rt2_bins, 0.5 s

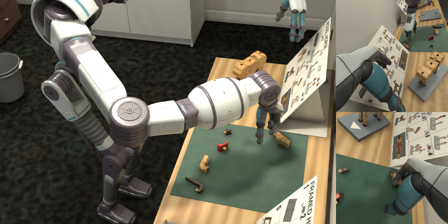R 770 -114 83, 0 -30 -95, 26 92 -29, 41, tips 21 15 154, 21 100 155, 9 54 93. L 715 336 248, -20 -10 -97, -66 75 6, 119, tips 21 14 152, 30 -130 154, 6 -130 154. Camera 1038 -1330 1290, -35 66 -66, 91 41 -7

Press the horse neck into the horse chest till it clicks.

0 164 167 113 186 169 85 166 128 128 128 128 128 128 128 128 128 128 128 128 128 128 128 0 128 128 128 128 128 128 128 128 128
